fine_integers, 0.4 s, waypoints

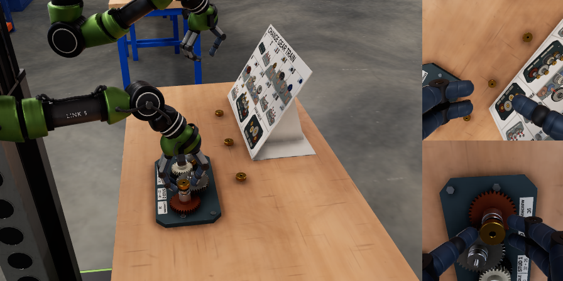R 332 -160 86, 0 0 -100, -100 -7 0, 33, tips 0 -25 146, 12 25 147, -12 25 147. L 418 202 252, 0 0 -100, 85 52 0, 38, tips 0 28 130, 12 -27 130, -12 -27 131. Base. Camera 327 -951 698, 8 84 -53, 99 -10 -2
33151,-15952,8632,-22922,21470,-10,3279,0,-2536,14552,1151,2455,14705,-1152,2452,14654,41836,20229,25159,15393,27380,-8,3758,0,2787,12966,1151,-2671,13039,-1151,-2691,13080,0,0,0

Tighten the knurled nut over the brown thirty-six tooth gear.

33203,-15929,8585,-22915,21451,-6,2204,0,-2036,14552,1152,1855,14705,-1152,1952,14654,41867,20232,25063,15597,27282,47,3727,0,2756,12989,1151,-2681,13030,-1152,-2686,13061,-2,1,0
